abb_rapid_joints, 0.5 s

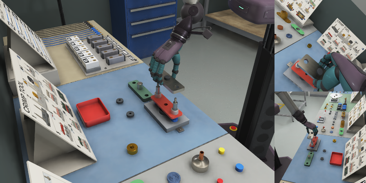R joints -3 58 30 116 26 -31 -46, 452 246 940, 0 0 -100, 86 52 0, 44, tips 16 17 124, 21 77 125, 4 75 125, -12 73 122, -27 73 110. Torso joints 860. Camera 580 995 1401, -2 -83 -56, -100 5 -4
MoveAbsJ [-3.2,57.9,29.5,116.4,25.8,-30.6,-46.2], vmax, fine, tool0;
g_MoveTo 44.4;
Set_thumb [15.6,16.5,124.4];
Set_index [20.9,76.8,125.1];
Set_middle [3.7,75.1,125.5];
Set_ring [-12.5,73.3,121.8];
Set_little [-27.5,72.8,109.6];
Set_torso [860.5];

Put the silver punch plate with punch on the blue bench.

MoveAbsJ [16.7,61.5,30.2,125.2,6.1,-33.8,-45.6], vmax, fine, tool0;
g_MoveTo 29.6;
Set_thumb [15.9,45.5,117.4];
Set_index [20.7,61.2,122.1];
Set_middle [3.9,65.9,123.1];
Set_ring [-12.2,69.0,121.0];
Set_little [-27.4,72.6,109.6];
